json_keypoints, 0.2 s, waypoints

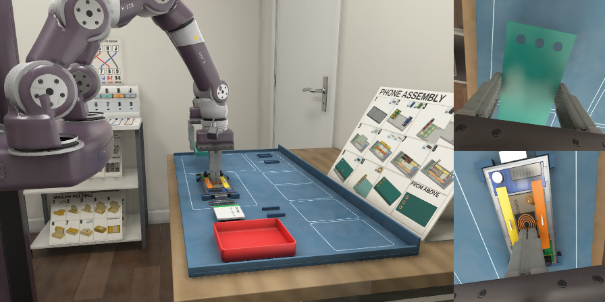R 414 10 39, 0 0 -100, -100 1 0, 1. L 415 227 77, 0 0 -100, 100 -1 0, 75. Base. Camera 274 -927 324, 18 96 -22, 98 -18 -1
{"right": {"points": [413.4, 10.8, 159.2, 423.8, 10.1, 39.2, 403.3, 10.3, 39.1]}, "left": {"points": [415.6, 226.9, 196.7, 462.8, 226.5, 76.6, 367.6, 227.8, 76.8]}, "base": [0.0, 0.0, 0.000]}

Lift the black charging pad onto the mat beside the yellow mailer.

{"right": {"points": [413.3, 10.9, 161.8, 423.4, 10.0, 41.8, 403.3, 10.1, 41.8]}, "left": {"points": [415.5, 226.5, 196.8, 457.8, 226.4, 76.7, 372.6, 227.5, 77.0]}, "base": [0.1, 0.0, 0.000]}
